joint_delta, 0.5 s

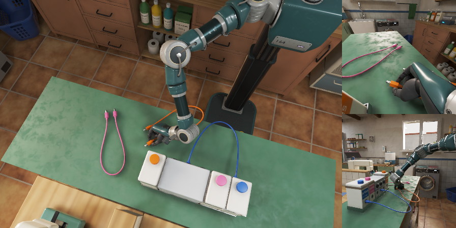R joints 79 44 -125 78 -128 82 13, 548 -426 895, 46 -34 -82, -59 -81 0, 7, tips 16 32 125, 15 63 126, 7 44 75, -10 40 66, -21 40 59. Torso joints 829. Base. Camera 815 -252 1945, -37 -11 -92, -30 96 0

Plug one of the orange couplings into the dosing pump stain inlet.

R536525503547503529490493t503537482i507463482m500500497r500500497l500500497 B500500500
